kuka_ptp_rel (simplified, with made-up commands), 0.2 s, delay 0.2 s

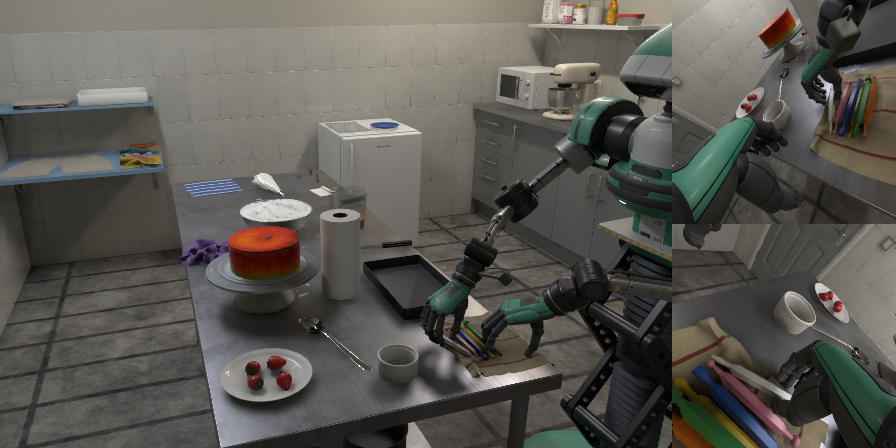R joints 47 16 -60 72 22 -57 40, 584 -27 858, 2 0 -100, 98 21 2, 20, tips 15 29 124, 21 64 126, 4 65 125, -12 65 121, -28 67 109. L joints 37 44 -40 92 65 -52 -16, 551 170 945, 11 -10 -99, -73 67 -14, 60, tips 15 -10 124, 21 -84 125, 4 -85 125, -13 -85 121, -28 -87 109. Torso joints 354. Base. Camera 1228 1047 1594, -31 -89 -34, -94 33 -1

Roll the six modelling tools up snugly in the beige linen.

R: PTP_REL {A1 -0.12, A2 0.26, A3 0.12, A4 0.06, A5 0.60, A6 0.64, A7 -0.54}
R: GRIP(0.0)
R: SET_thumb({thumb_x 0.0, thumb_y 2.2, thumb_z 0.1})
R: SET_index({index_x 0.0, index_y -3.1, index_z 0.2})
R: SET_middle({middle_x 0.0, middle_y -2.6, middle_z 0.1})
R: SET_ring({ring_x 0.0, ring_y -1.9, ring_z 0.0})
R: SET_little({little_x 0.0, little_y -1.4, little_z 0.0})
L: GRIP(59.9)
